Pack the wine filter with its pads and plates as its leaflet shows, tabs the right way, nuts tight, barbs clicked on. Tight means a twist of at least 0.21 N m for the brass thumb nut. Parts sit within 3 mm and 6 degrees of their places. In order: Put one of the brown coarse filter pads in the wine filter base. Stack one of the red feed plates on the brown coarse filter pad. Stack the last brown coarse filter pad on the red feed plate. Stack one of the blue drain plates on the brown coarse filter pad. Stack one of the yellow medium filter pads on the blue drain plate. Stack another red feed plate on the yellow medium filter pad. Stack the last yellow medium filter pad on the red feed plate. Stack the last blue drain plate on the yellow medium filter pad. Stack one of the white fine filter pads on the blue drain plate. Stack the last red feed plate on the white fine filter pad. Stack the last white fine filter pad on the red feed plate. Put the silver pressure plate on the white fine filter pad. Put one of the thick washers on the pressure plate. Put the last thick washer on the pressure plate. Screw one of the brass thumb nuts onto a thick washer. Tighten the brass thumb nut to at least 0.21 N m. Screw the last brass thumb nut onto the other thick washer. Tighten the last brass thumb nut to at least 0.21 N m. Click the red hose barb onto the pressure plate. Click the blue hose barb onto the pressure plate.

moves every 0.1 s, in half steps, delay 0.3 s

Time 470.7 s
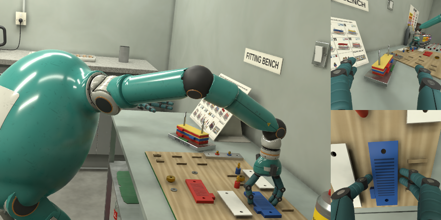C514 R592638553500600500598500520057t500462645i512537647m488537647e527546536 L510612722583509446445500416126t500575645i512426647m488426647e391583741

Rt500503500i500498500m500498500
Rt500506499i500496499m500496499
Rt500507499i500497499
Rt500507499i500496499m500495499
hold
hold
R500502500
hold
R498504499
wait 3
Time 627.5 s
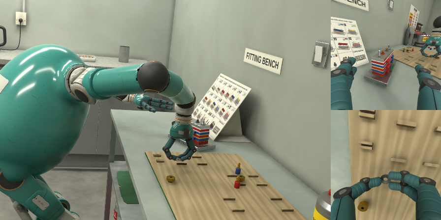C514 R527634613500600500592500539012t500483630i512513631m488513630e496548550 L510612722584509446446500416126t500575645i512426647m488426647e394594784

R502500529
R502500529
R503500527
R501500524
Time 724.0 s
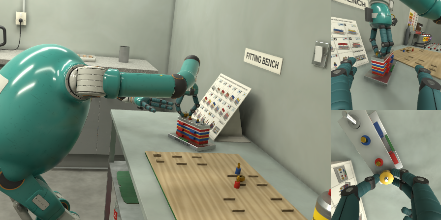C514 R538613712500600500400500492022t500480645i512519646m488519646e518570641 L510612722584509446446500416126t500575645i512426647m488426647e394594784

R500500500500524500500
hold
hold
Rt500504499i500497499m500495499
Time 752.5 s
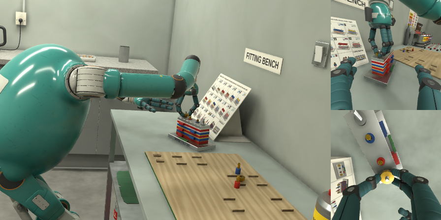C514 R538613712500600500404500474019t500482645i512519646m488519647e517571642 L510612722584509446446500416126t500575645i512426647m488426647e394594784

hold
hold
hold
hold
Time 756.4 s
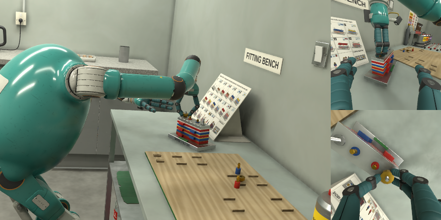C514 R538613712500600500402500522019t500482645i512518646m488519647e517572643 L510612722584509446446500416126t500575645i512426647m488426647e394594784

Rt500506498i500495499m500495499
Rt500499500i500501500m500501500
Rt500498500i500502500m500502500
Rt500498500i500503500m500503500
Rt500497500i500504500m500504500
Rt500493500i500506500m500505500
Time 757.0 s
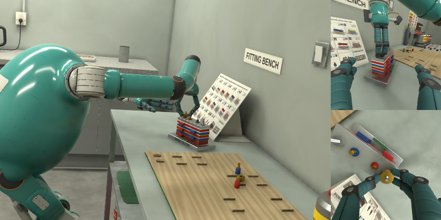C514 R538613712500600500403500524023t500480646i512520647m488520647e517572643 L510612722584509446446500416126t500575645i512426647m488426647e394594784

Rt500494500
Ri500502500
Rt500499500
hold
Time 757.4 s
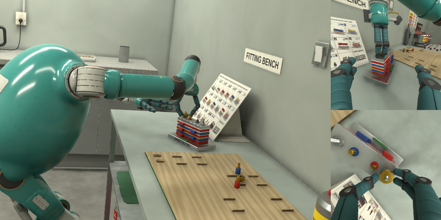C514 R538613712500600500403500524033t500475646i512525647m488525647e517572643 L510612722584509446446500416126t500575645i512426647m488426647e394594784

hold
R500494500
R500484500
R500470500e500474500
R501460498
R502456494e501462498
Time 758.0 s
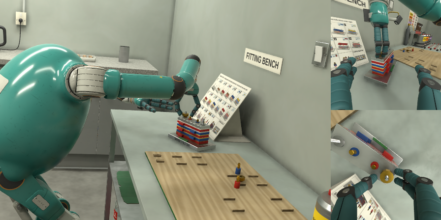C514 R538612712500600500403500525037t500472646i512526647m488526647e517572643 L510612722584509446446500416126t500575645i512426647m488426647e394594784

R504460491500502500500i500501500m500501500
R507470481500512500500e508468479
R512486470500524500500t500499500m500501500e515476467
R518494458500532500500
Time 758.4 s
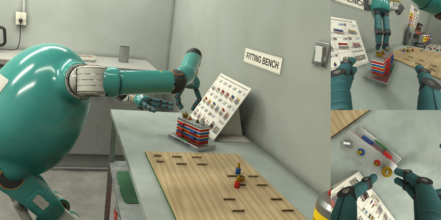C514 R538603711500600500403500525037t500472646i512526647m488526647e517566643 L510612722584509446446500416126t500575645i512426647m488426647e394594784

R521500450500536500500t500498500i500501500m500501500
R522502448500538500500t500499500e515498450
R520504448500538500500t500499500i500501500m500502500e514486447
R518502447500538500500
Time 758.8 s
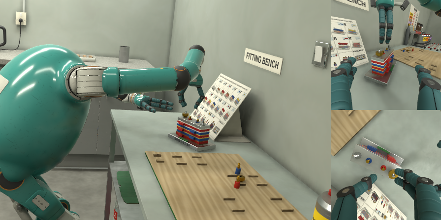C514 R541600706500600500408500539038t500472646i512527647m488527647e520561637 L510612722584509446446500416126t500575645i512426647m488426647e394595784

R519504445500538500500t500499500i500502500
R521502446500538500500i500501500
R521504446500538500500t500498500i500502500m500501500
R521504446500538500500t500499500
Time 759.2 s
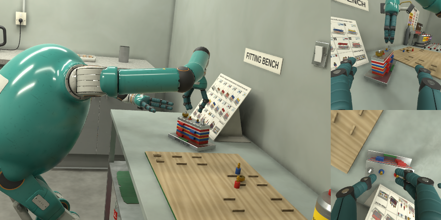C514 R546601693500600500425500566041t500471646i512528647m488529647e523560625 L510612722584509446446500416126t500575645i512426647m488426647e394594784

R522506444500538500500t500499500m500501500e504496452
R522506444499538502500
R522508444499538502500
R521512446500536500500
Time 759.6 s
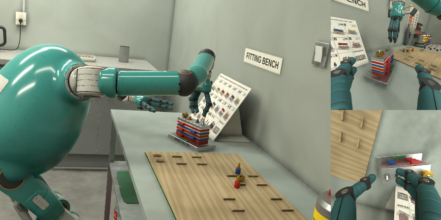C514 R550602681501600500447500585043t500469646i512530647m488529647e524561614 L510612722584509446446500416126t500575645i512426647m488426647e394594784

R522514448500536500500
R522514448500538500500
R521512446500538500500
R521512446500538500500
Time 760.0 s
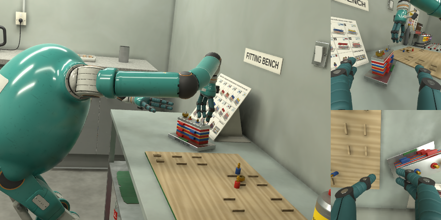C514 R555604669500600500473500596044t500469646i512530647m488530647e524561604 L510612722584509446446500416126t500575645i512426647m488426647e394594784

R523512447500538500500
R520512448500538500500
R518514447500538500500
R518514447500538500500e489494461
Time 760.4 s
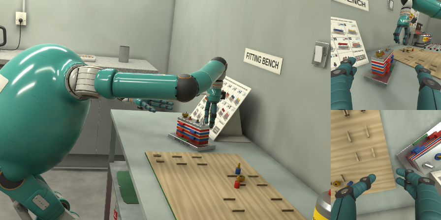C514 R560607657500600500501500600044t500469646i512530647m488530647e523562595 L510612722584509446446500416126t500575645i512426647m488426647e394594784

R519514445500538500500
R519516445500538500500
R520518448500538500500
R520514448500538500500
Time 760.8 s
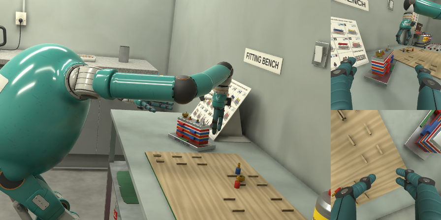C514 R563609647500600500526500596044t500469646i512530647m488530647e522562586 L510612722584509446446500416126t500575645i512426647m488426647e394594784

R520514448500538500500
R521514446500536500500
R522514444500536500500
R519512445500538500500
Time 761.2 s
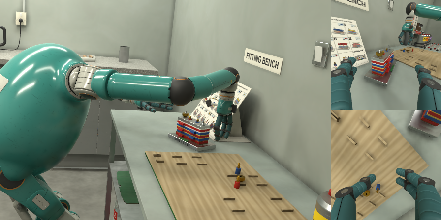C514 R568613636500600500553500585044t500469646i512530647m488530647e519562579 L510612722584509446446500416126t500575645i512426647m488426647e394594784

R519512445500538500500
R519514445498538499500
R519514445498538499500
R521518446500534500500
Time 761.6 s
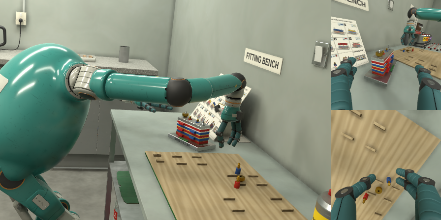C514 R573616623500600500577500564044t500469646i512530647m488530647e517562574 L510612722584509446446500416126t500575645i512426647m488426647e394594784

R524522445501528498500
R524528445500522500500e494500489
R523532447500518500500
R518530453500514500500
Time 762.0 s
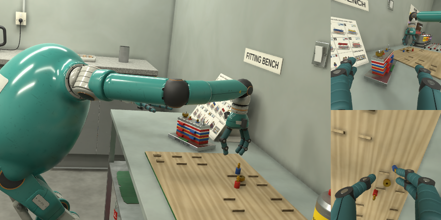C514 R577620611500600500591500542044t500469646i512530647m488530647e515562570 L510612722584509446446500416126t500575645i512426647m488426647e394594784

R514524463500510500500
R510516474501508498500
R506510485
R503506493498502499500
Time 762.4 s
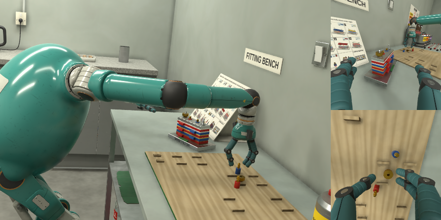C514 R581625601500600500595500531044t500469646i512530647m488530647e514563568 L510612722584509446446500416126t500575645i512426647m488426647e394594784

hold
hold
hold
hold
